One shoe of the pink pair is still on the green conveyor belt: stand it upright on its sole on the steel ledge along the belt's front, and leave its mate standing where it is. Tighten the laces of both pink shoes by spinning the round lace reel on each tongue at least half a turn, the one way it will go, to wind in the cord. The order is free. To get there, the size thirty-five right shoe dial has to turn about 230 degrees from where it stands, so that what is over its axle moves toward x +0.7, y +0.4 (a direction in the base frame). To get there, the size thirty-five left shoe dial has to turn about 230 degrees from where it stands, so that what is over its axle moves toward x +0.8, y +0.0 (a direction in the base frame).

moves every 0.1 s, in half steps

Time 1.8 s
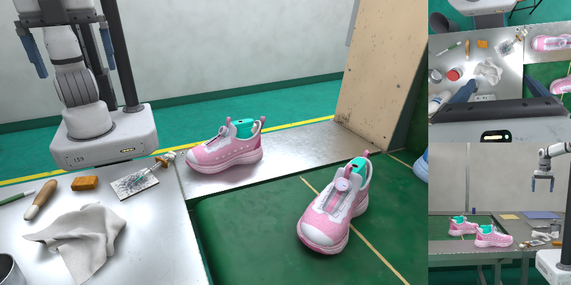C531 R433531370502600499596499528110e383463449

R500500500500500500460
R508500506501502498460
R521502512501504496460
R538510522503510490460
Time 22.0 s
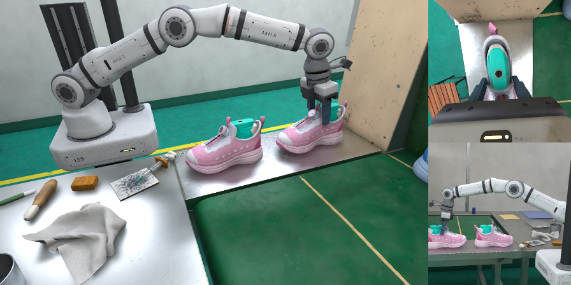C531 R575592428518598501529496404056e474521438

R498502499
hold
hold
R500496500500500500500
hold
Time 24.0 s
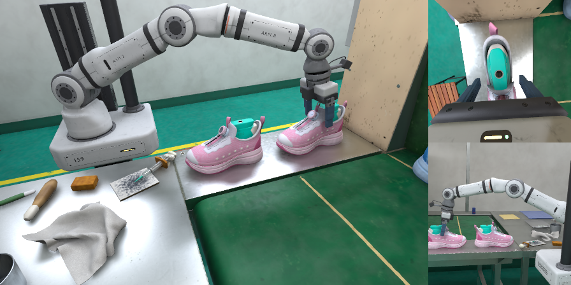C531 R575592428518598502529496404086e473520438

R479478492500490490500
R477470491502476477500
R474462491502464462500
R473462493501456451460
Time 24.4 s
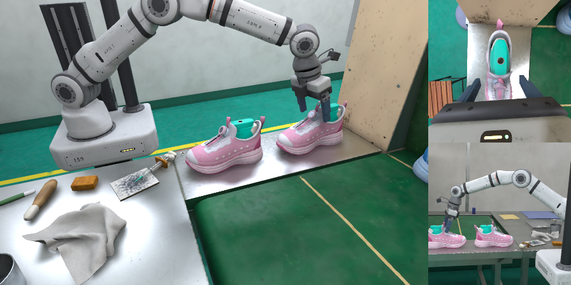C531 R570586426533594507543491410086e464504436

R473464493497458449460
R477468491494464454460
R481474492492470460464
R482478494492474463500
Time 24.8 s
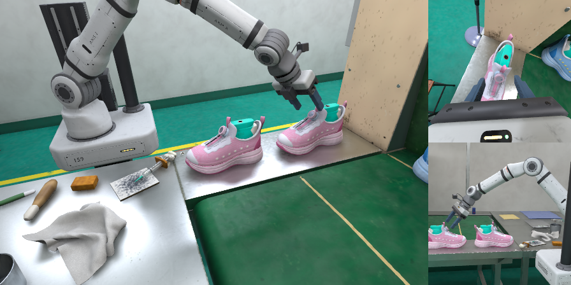C531 R566580425560578516559470425060e451490433

R477480494491476464500
R474482491490478466500
R479488492493484473500
R489500495494492484500
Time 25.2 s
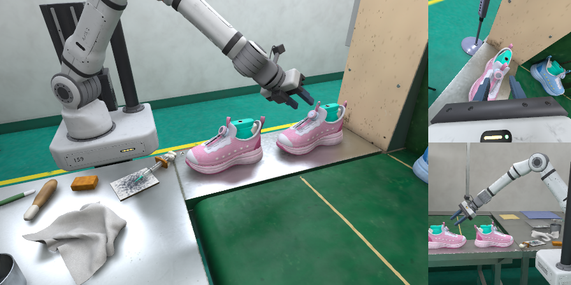C531 R560576423574563522560451436042e445485431

R500508497496496492500
R500510500
R500504500501498498500
hold
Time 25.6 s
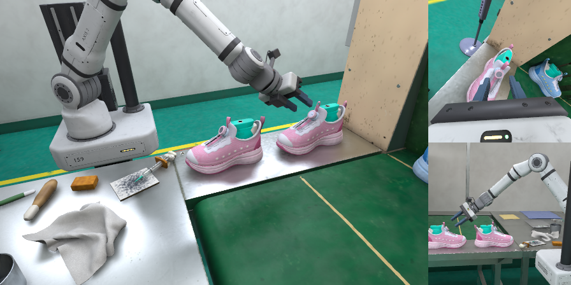C531 R560578422576561522559448438042e445486430

hold
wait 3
R502502501
hold
hold
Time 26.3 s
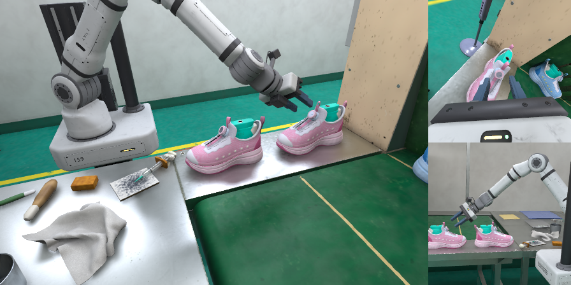C531 R561578422576560523559448439042e445486430

hold
R512516504500496500500
R527532507500494500500
R536538509500494500500
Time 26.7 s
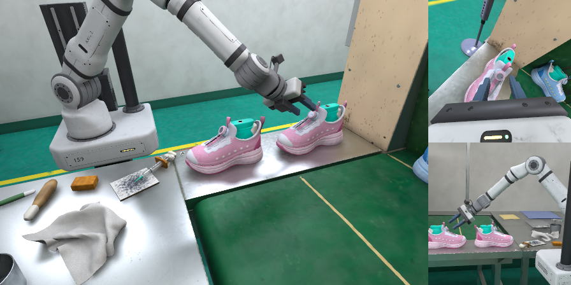C531 R564583423576561525561448440042e449489429

R533528512
R525520510
R515512506
R506506502
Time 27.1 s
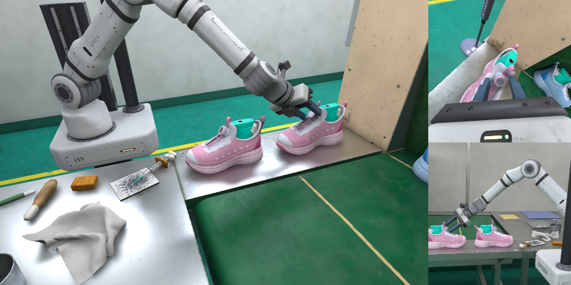C531 R569587425575560526562448441042e454494429

R502500501
hold
R500500500500500500474
hold
hold
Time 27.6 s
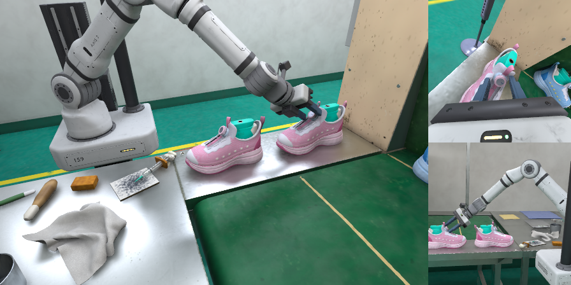C531 R569587425575560526562448441037e454495429

R500498500
hold
R499500502
R499500502504504501500
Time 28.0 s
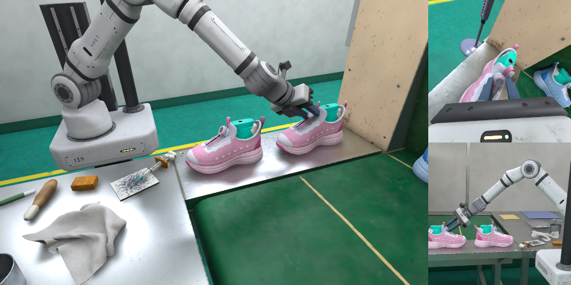C531 R569587425576560525561448440026e454495429

R499500502532526511500
R499500502561548522500
R499500502578560529500
R499500502581564531500
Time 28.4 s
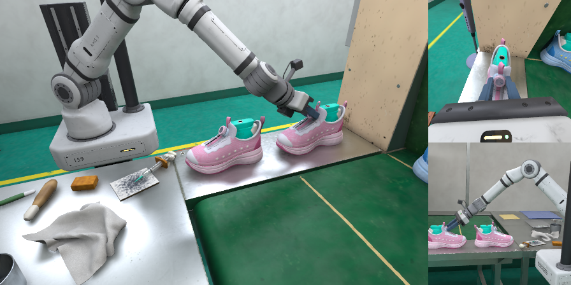C531 R569587425575561526538492408026e454495429

R499500502581564531500
R499500502579562530500
R500500500568554525500
R500500500550540519514
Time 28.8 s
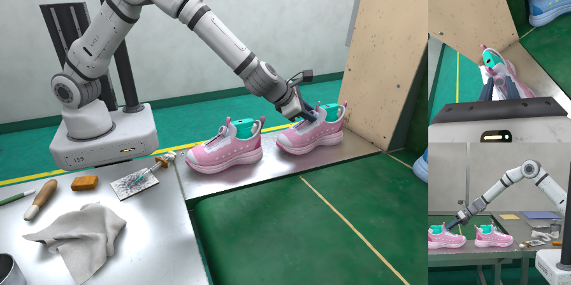C531 R569587426574561527494546412026e454494429

R500500500527522510511
R500500500509508504500
hold
R500498500494496498500
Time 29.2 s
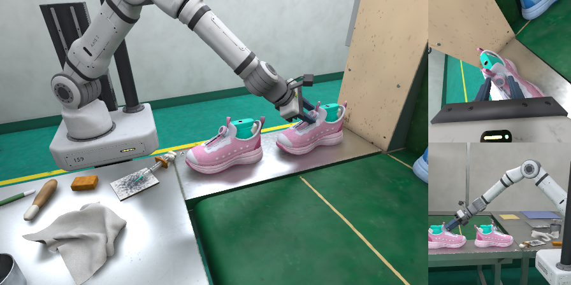C531 R569587426574562527487552416037e454495429

R500498500468474487500
R500498500439450478500
R500500500424438472500
R500500500419434469500
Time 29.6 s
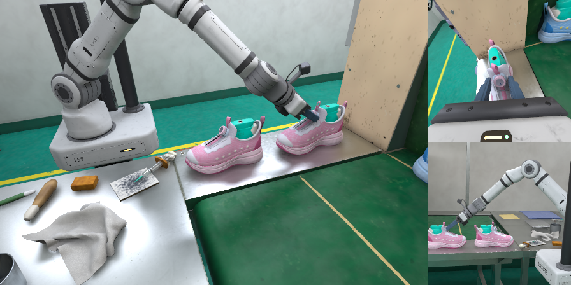C531 R569587426574562526520517403037e454494429

R500500500419434469500
R498500499421436470500
R500500500433446476500
R500498500450460481500
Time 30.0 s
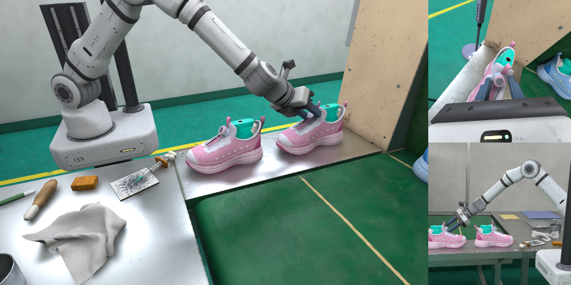C531 R569587425575561526557459429037e454495429

R499498502473478490500
hold
R500500500498500499500
R500500500500500500478
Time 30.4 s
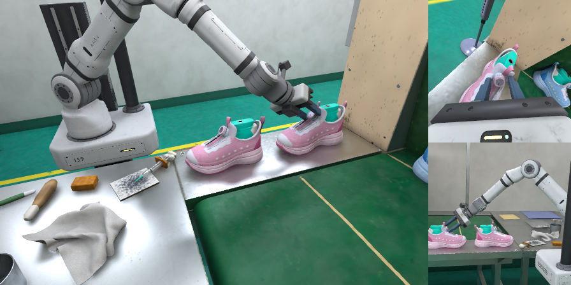C531 R569587425576560525561448441037e454494429

R500500500
hold
hold
hold
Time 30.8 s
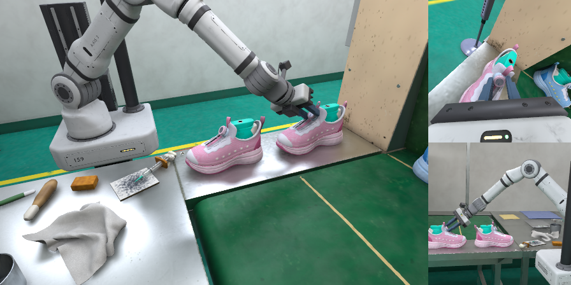C531 R569587425575560526562448441026e454494429

hold
R499500502504504501500
R499500502532526511500
R499500502561550522500
R499500502576562528500
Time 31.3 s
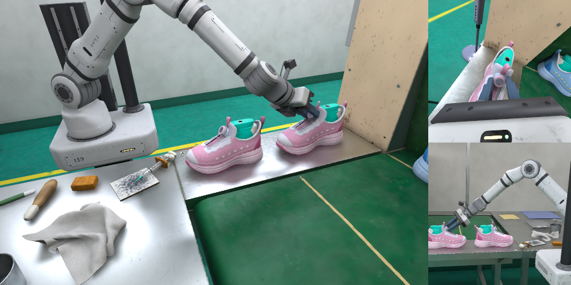C531 R569587425575561526552469421026e454494429

R499500502581566531500
R499500502584566531500
R499500502579564530500
R499500502567554526500
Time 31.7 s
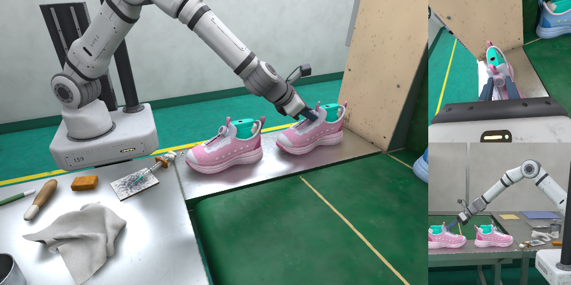C531 R569587426574561526508531405026e454494429

R499500502550540519515
R500500500527522510511
R500500500509508504500
hold
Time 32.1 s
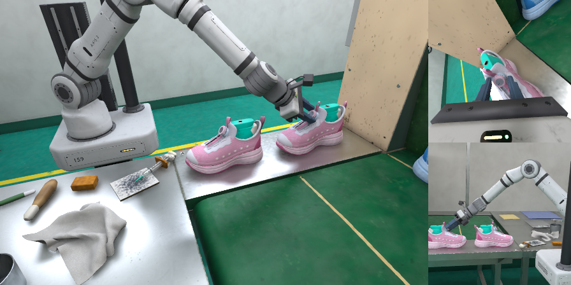C531 R569587426574562527487553416037e454495429

R500498500494496498500
R500498500468474487500
R499500502439450478500
R500502500424438472500
